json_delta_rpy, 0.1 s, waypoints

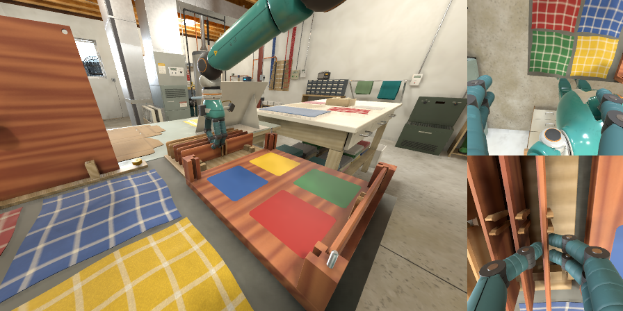R 598 -352 67, 0 0 -100, -100 4 0, 2, tips 0 -9 145, 12 10 146, -12 10 146. L 333 286 525, 0 0 -100, 0 -100 0, 126, tips 0 75 145, 12 -74 147, -12 -74 147. Base. Head -42 25. Camera 176 -62 257, 67 -61 -42, -67 -74 0

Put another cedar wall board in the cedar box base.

{"right": {"position": {"x": 0.1, "y": -0.5, "z": 30.8}, "rotation": {"roll": 0.0, "pitch": -0.2, "yaw": 0.0}, "grip": 0.01, "thumb": {"thumb_x": 0.0, "thumb_y": 22.0, "thumb_z": -12.9}, "index": {"index_x": 0.0, "index_y": -17.4, "index_z": -8.4}, "middle": {"middle_x": 0.0, "middle_y": -17.3, "middle_z": -8.3}}, "left": {"position": {"x": -0.8, "y": 0.4, "z": 0.4}}, "base": {"forward": -0.7, "left": 0.2, "turn_left": 0.0}}
